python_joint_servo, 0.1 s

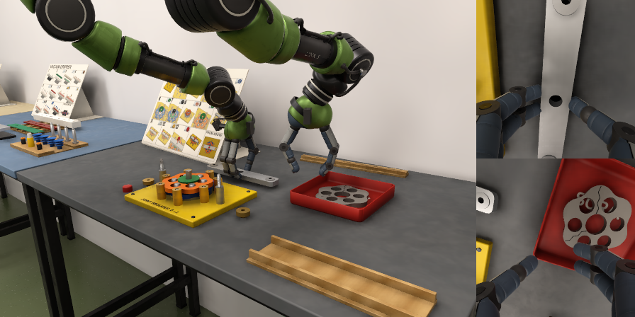R joints 6 26 52 34 -99 59, 579 -208 933, 0 1 -100, 42 -91 0, 42, tips 0 -30 146, 12 29 147, -12 29 147. L joints -24 25 43 -28 -34 -138, 607 16 874, -1 0 -100, 100 0 -1, 29, tips 0 23 145, 12 -23 146, -12 -23 146. Torso joints 843. Base. Camera -124 -647 1202, 71 65 -29, 67 -74 -4
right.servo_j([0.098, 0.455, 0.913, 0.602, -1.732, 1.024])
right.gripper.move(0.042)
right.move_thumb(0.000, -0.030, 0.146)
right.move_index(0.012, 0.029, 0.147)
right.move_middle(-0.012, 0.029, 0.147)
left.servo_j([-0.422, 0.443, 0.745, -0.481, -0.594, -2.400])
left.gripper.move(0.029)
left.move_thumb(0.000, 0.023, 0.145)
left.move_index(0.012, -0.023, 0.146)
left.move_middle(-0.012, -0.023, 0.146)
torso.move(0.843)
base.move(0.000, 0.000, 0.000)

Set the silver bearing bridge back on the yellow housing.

right.servo_j([0.098, 0.453, 0.916, 0.602, -1.733, 1.025])
right.move_index(0.012, 0.029, 0.146)
left.servo_j([-0.422, 0.376, 0.972, -0.395, -0.738, -2.509])
left.gripper.move(0.014)
left.move_thumb(0.000, 0.012, 0.141)
left.move_index(0.012, -0.013, 0.143)
left.move_middle(-0.012, -0.014, 0.144)
